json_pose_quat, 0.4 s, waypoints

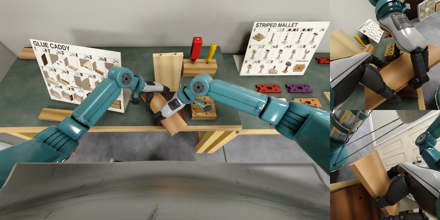R 385 -3 905, 31 21 -93, -57 82 0, 73, tips 15 4 125, 21 91 126, 4 92 125. L 434 30 912, -18 -12 -98, -56 83 0, 96, tips 15 12 123, 21 -105 125, 4 -105 126. Base. Head 0 62. Camera 96 0 1475, 47 0 -88, 0 -100 0
{"right": {"position": [0.385, -0.003, 0.905], "rotation": [0.180, -0.293, 0.937, 0.056], "gripper": 0.073, "thumb": [0.015, 0.004, 0.125], "index": [0.021, 0.091, 0.126], "middle": [0.004, 0.092, 0.125]}, "left": {"position": [0.434, 0.030, 0.912], "rotation": [0.106, 0.291, -0.950, 0.031], "gripper": 0.096, "thumb": [0.015, 0.012, 0.123], "index": [0.021, -0.105, 0.125], "middle": [0.004, -0.105, 0.126]}, "base": [0.000, 0.000, 0.000], "head": [-0.001, 1.081]}

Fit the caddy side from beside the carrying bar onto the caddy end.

{"right": {"rotation": [0.181, -0.293, 0.937, 0.056], "gripper": 0.058, "thumb": [0.016, 0.054, 0.114], "index": [0.020, 0.057, 0.122], "middle": [0.004, 0.073, 0.123]}, "left": {"position": [0.435, 0.056, 0.948], "rotation": [0.107, 0.291, -0.950, 0.030], "middle": [0.004, -0.106, 0.126]}}
